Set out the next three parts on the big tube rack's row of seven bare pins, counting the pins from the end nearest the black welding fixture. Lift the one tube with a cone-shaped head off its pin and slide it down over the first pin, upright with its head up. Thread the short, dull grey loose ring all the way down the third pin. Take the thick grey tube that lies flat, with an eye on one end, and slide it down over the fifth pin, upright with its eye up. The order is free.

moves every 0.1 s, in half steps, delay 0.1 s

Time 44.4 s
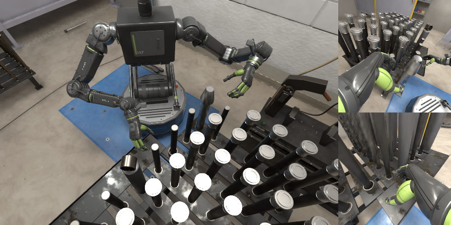C554 R472709355559579486478499402074t515502624i521591626m504591625r488591622l472592608e378678414 L569656400427568497494498600076t515499624i521408626m504408626r487408622l472406607e589676480

hold
hold
hold
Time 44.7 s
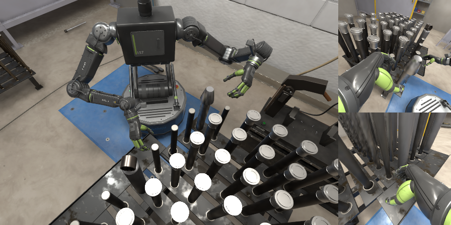C554 R472709355559579486478499402074t515502624i521591626m504591625r488591622l472592608e378678414 L569656400427568497494498600076t515499624i521408626m504408626r487408622l472406607e589676480

hold
hold
hold
hold
hold
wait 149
done
